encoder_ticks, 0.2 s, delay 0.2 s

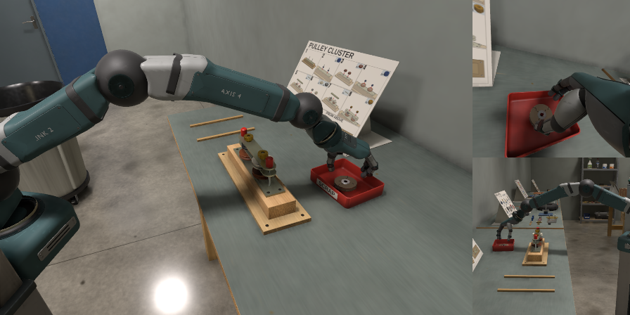R joints 69 57 57 25 31, 372 -718 60, 34 -2 -94, -5 -100 0, 62, tips 16 8 125, 21 85 126, 4 85 126. Torso joints 580. Base. Camera -323 -593 505, 84 20 -51, 19 -98 -7
2830,2693,2696,2334,2402,62,16,8,125,21,85,126,4,85,126,580,0,0,2048

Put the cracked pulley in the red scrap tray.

2830,2683,2689,2352,2401,62,16,9,125,21,85,126,4,86,126,580,0,0,2048
